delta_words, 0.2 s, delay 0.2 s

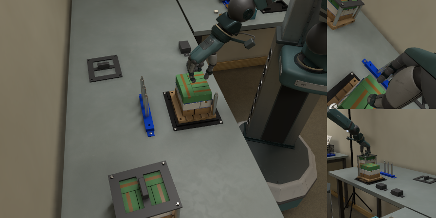R 114 590 701, 0 100 0, -94 0 -33, 15, tips 15 26 124, 15 68 125, 7 43 74. Base. Camera 769, 0 72 69, 100 1 0

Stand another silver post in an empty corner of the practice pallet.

R left 121 up 1 away 45 tipnear 4 cw 14 tipright 1 open 1t500500500i500500500m500500500 B500500500
